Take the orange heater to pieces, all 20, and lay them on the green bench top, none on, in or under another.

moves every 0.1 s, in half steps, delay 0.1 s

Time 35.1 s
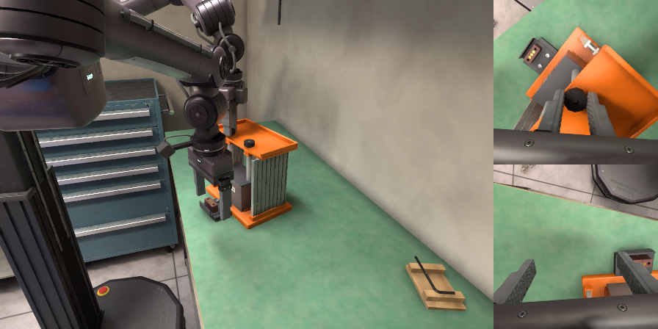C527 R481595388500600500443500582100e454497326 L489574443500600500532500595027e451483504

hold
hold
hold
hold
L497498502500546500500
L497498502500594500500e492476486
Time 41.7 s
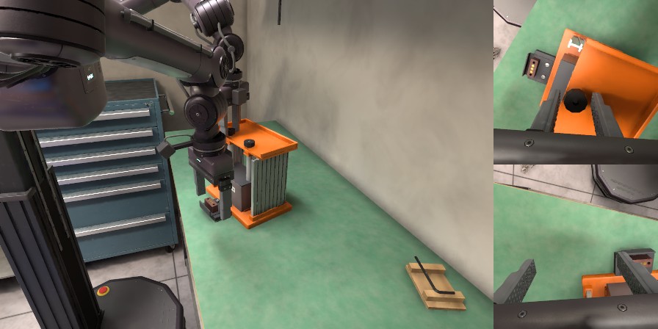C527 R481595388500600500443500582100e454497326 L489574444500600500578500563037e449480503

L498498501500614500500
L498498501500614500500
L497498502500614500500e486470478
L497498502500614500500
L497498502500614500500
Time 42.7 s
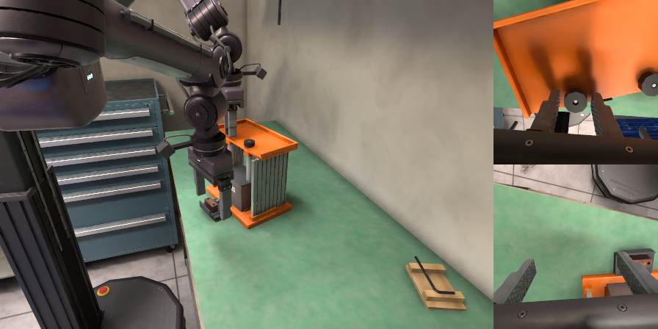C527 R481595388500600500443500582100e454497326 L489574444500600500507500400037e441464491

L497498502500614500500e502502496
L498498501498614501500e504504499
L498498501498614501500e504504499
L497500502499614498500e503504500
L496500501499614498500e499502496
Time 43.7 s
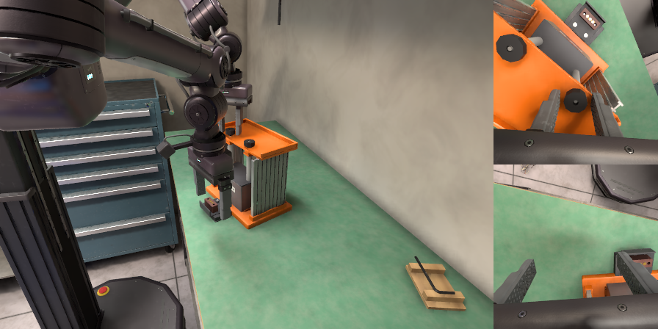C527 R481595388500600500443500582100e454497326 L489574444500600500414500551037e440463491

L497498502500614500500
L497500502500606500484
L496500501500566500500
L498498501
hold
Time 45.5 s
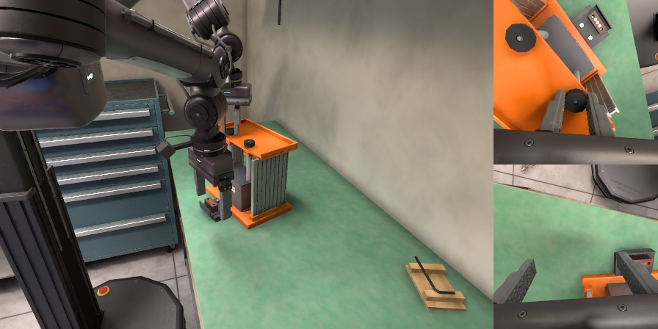C527 R481595388500600500443500582100e454497326 L489574443500600500400500493025e445470497

L497498502500386500500
L497498502500386500500e514528512
L497498502500386500500
L497498502502386499500
L495498504502386499500
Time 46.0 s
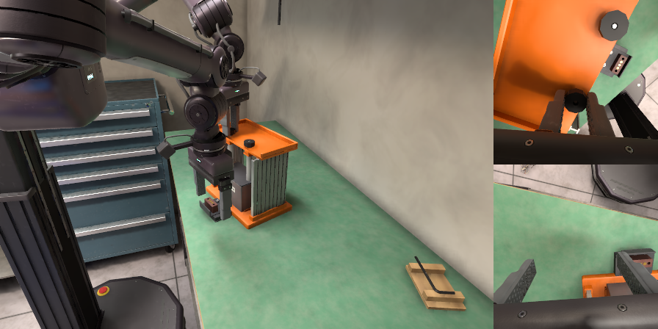C527 R481595388500600500443500582100e454497326 L489574443500600500460500408025e449478502

L495498504500386500500e510526507
L497498502500386500500e503506498
L496498501500386500500e502502493
L496500501500386500500e502502496
L496500501500386500500e501500494
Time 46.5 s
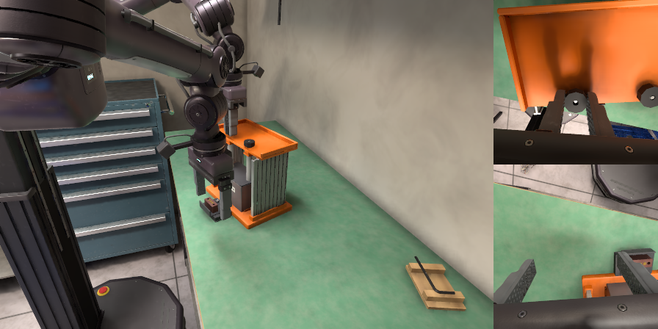C527 R481595388500600500443500582100e454497326 L489574444500600500563500422025e450481503

L496500501500386500500e502504496
L496500501500386500500e502502496
L496500501500386500500e503506498
L496500501500386500500e503504498
L497500502500386500500e503504498
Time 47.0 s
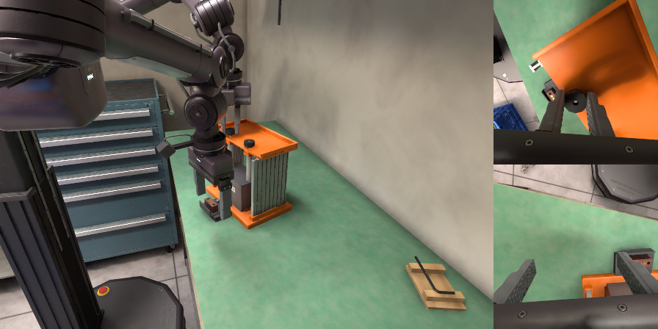C527 R481595388500600500443500582100e454497326 L489574444500600500598500519025e450481503

L498500501500386500500e502502496
L498500501500386500500e500502497
L497498502500394500500e500500497
L497490502500434500500
L498482501
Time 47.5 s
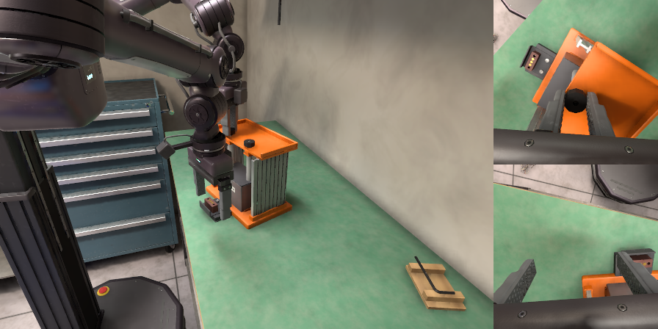C527 R481595388500600500443500582100e454497326 L489573444500600500536500593025e450481503

L498476501
L497476502
L497484502
hold
hold
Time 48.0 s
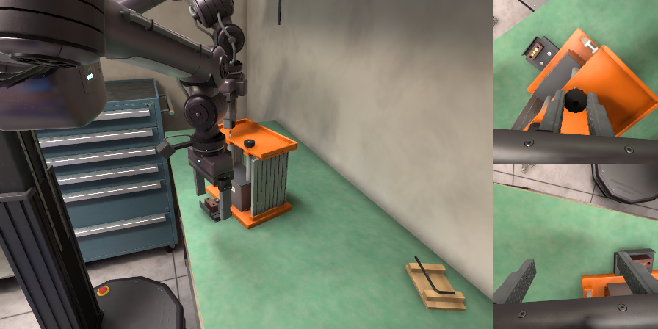C527 R481595388500600500443500582100e454497326 L489569444500600500532500595025e449479504

hold
L496482508500498500500
L494468522e482470509
L486470555500496500500e469462535
L480482587499492498500e464478566
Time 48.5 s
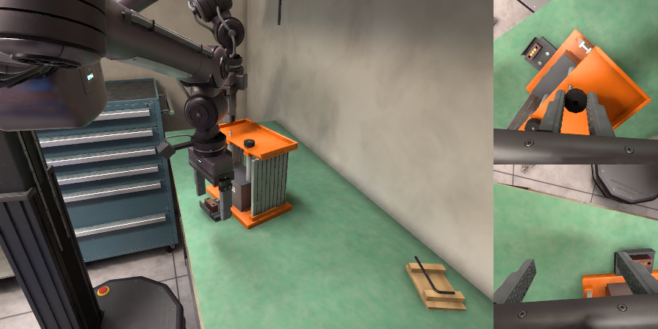C527 R481595388500600500443500582100e454497326 L488564449500600501530500595025e445474508

L478504608499488498500e463500585
L478526618500488500500e465514583
L480544614501490502500e467524577
R500496500500500500460 L480554607501490502500e468530571
R498480501500500500460 L479564600500490500500e470536564
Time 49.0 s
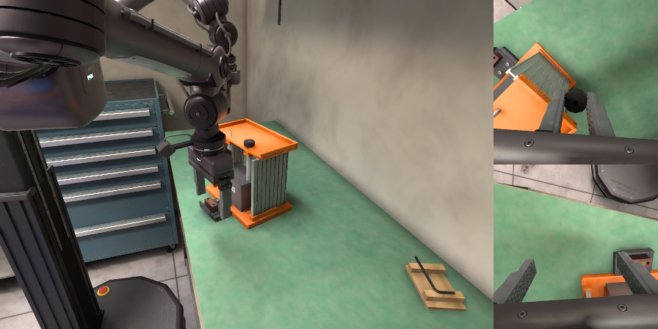C527 R481594388500600500443500582100e454497326 L483572480500600500520500598025e435478531

R500460507500502500460 L479574595500492500500e472538556
R509436523500508500500 L480582587502492499500e478558554
R519418543500514500500e516448538 L482590580502492499500e483568547
R532416563500520500460e526434563 L488600571500494500500e487574540
R541422579498526501464e532432583 L490606560499496498500e493576530
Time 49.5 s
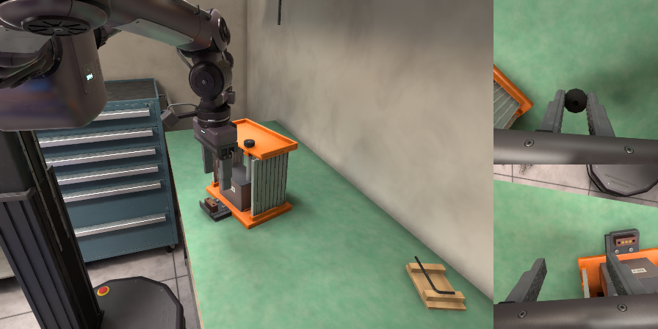C527 R486577397501600500452500587060e456486332 L479596502499600500513500599025e428494545

R547434590498530501500e533438595 L491608544502496499500e498578521
R548444591500530500500e534460597 L493602530502496499500
R547458587502530499500e533482592 L494582515e507554500
R540472577503528500500e529492586 L496554505e504546499
R528488554500518500500 L497532500
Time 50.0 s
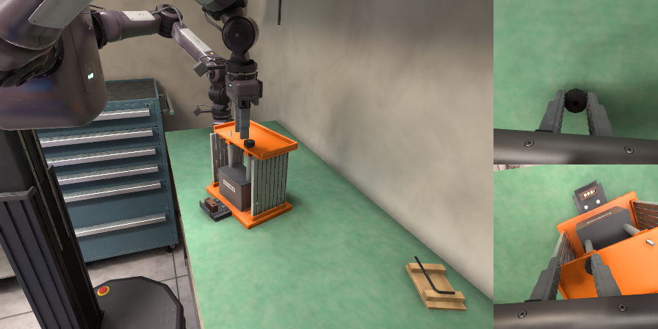C527 R499563421500600500478500598037e465476357 L477621510500600500511500599025e428511548

R515498531500510500500 L498518497499500498515
R506502511502506499500
R500500500 L498500497
hold
hold
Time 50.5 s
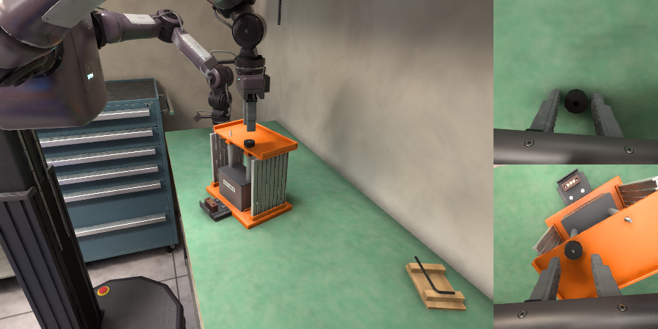C527 R502563426500600500483500599037e466477362 L477624510500600500511500599040e428512548

hold
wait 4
R498498494 L499498496
hold
hold
L499498498
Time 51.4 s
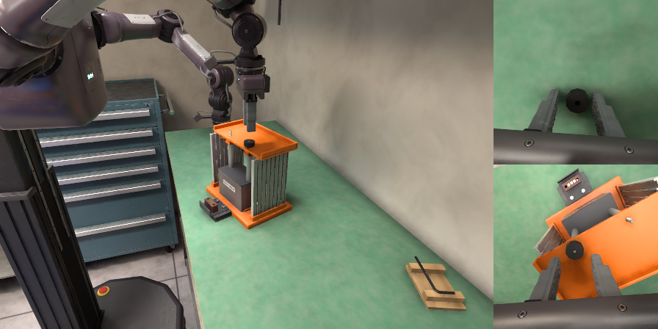C527 R502563425500600500483500599037e466477361 L478624510500600500511500599040e429512548

hold
R499500498 L499496498
R498512497 L497488500
R498526497 L497478500
R498538497 L499464498
R498544497 L500450497
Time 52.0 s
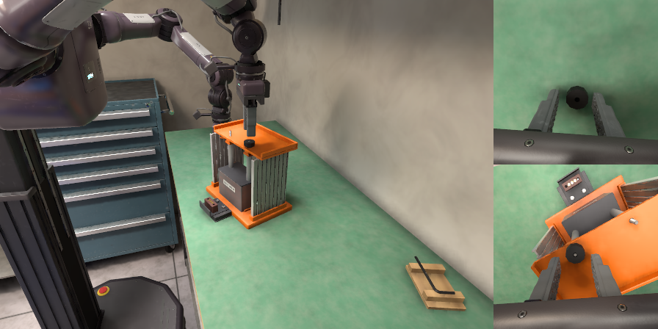C527 R502569425500600500483500599037e468479361 L478619510500600500511500599040e427510549

R498536497 L498456497
R498522497500498500484 L497470500
R496510498 L497484500
hold
hold
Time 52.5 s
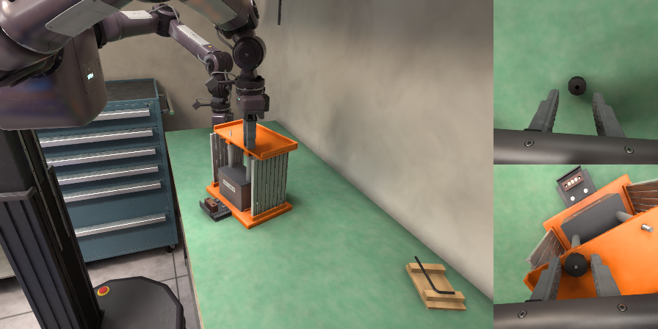C527 R502575425500600500482500598026e469483362 L478612510500600499511500599040e426508550

R499498498
hold
R499498498502496499500
R499498498502458499500e496488508
R499498498500412500500
R499498498500390500500
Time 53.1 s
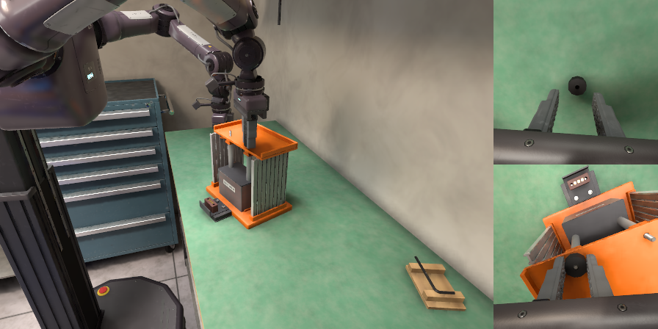C527 R502575425500600500451500587025e468480362 L478613510500600500511500599040e426508550

R499498498500388500500e490476517
R499498498500386500500
R497498500500386500500
R497498500500388500500
R497498500500388500500e499494508
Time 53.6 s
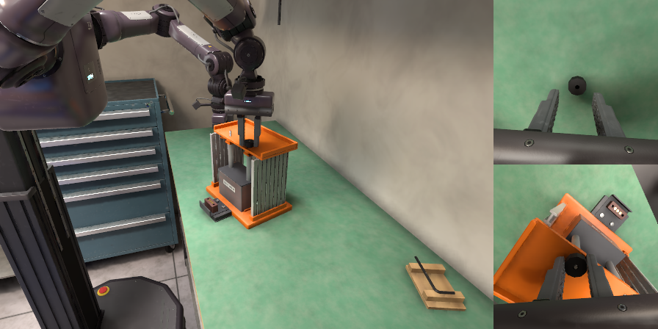C527 R502575425500600500400500499025e465474365 L478612510500600500511500599040e426508550

R497498500500386500500e504504502
R497498500500386500500e504504502
R497498500500386500500e501502504
R496498498500388500500e502504503
R496498498500388500500
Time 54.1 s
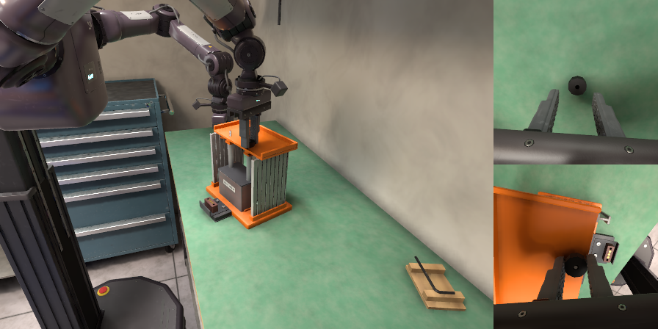C527 R502575425500600500454500411025e465474365 L478613510500600500511500599040e426508550

R496498498500386500500e502502503
R496498498500386500500e504508502
R496498498501388502500e502504503
R496498498501388502500e502500506
R496498498500386500500e502500506
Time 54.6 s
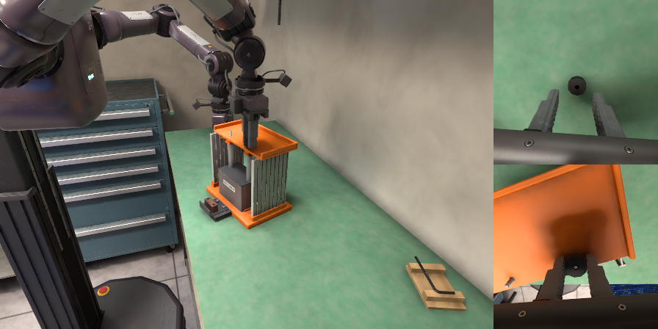C527 R502574425500600500556500417025e465474365 L478612510500600499511500599040e425508550

R496498498500386500500e502504503
R496498498500388500500
R498498497500388500500e502504503
R498498497500386500500e504506502
R498498497500386500500e504504505
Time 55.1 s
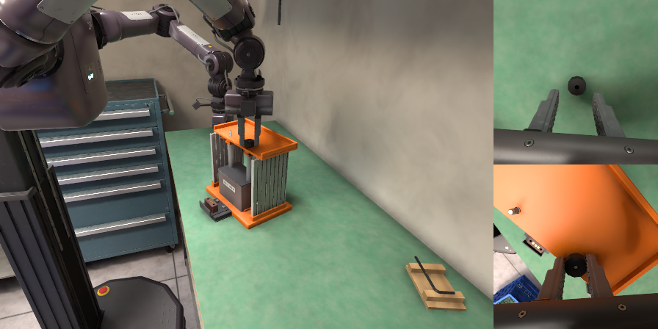C527 R502574425500600500599500511025e465474365 L478613510500600499511500599040e425508550

R498498497500388500500e504504505
R498498497500388500500e502502506
R498498497500392500512
R498498497500430500500
R498498497500474500500
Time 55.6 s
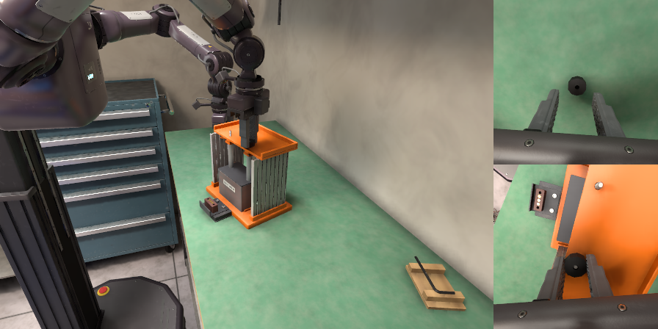C527 R502574425500600500550500587025e464472366 L478613510500600499511500599040e425508550

hold
hold
hold
R499498498500506500500
R499498498500542500500
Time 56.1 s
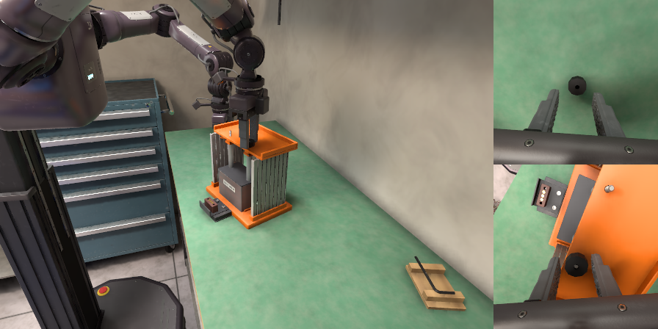C527 R502574425500600500550500587037e464472366 L478613510500600500511500599040e426508550

R499500498500584500500
R498500497500606500500
R498500497500610500500
R498498497500610500500
R499498498500610500500
